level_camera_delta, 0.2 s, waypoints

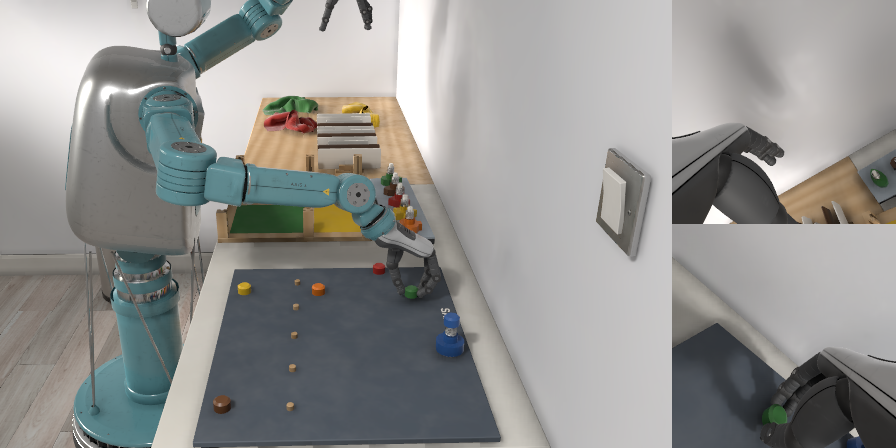R 139 615 1088, 4 100 0, 100 -4 -6, 19, tips 15 28 124, 22 62 126, 4 62 125. L 24 238 1756, 0 100 0, -97 0 -25, 96, tips 15 12 123, 21 -106 124, 4 -106 125. Base. Camera 652, 0 41 91, 100 0 0

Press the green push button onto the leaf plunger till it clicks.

R500489501500500500485t500505499i499495499m500499500 B500500500
